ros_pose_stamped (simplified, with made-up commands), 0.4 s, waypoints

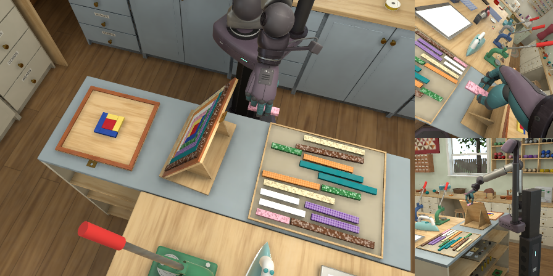R 368 320 1175, -5 1 -100, 87 49 -4, 16, tips 15 30 124, 24 61 125, 6 61 125, -10 43 56, -22 42 51. Base. Camera 819 525 1894, -33 -31 -89, -70 72 1
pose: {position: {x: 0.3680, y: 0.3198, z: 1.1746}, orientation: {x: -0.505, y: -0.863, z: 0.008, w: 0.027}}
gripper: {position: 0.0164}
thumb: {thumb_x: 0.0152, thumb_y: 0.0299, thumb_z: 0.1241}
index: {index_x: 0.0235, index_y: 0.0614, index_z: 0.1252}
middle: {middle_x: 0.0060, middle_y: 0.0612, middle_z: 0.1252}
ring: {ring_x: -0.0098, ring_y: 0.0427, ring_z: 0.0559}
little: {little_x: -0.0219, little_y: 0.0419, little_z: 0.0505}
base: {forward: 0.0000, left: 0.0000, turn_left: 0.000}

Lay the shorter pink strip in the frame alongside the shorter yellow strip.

pose: {position: {x: 0.4256, y: 0.2108, z: 1.2284}, orientation: {x: -0.498, y: -0.867, z: 0.011, w: 0.033}}
gripper: {position: 0.0025}
thumb: {thumb_x: 0.0161, thumb_y: 0.0402, thumb_z: 0.1214}
index: {index_x: 0.0234, index_y: 0.0574, index_z: 0.1242}
middle: {middle_x: 0.0061, middle_y: 0.0567, middle_z: 0.1236}
ring: {ring_x: -0.0100, ring_y: 0.0421, ring_z: 0.0562}
little: {little_x: -0.0214, little_y: 0.0415, little_z: 0.0508}
base: {forward: -0.0005, left: -0.0001, turn_left: 0.000}
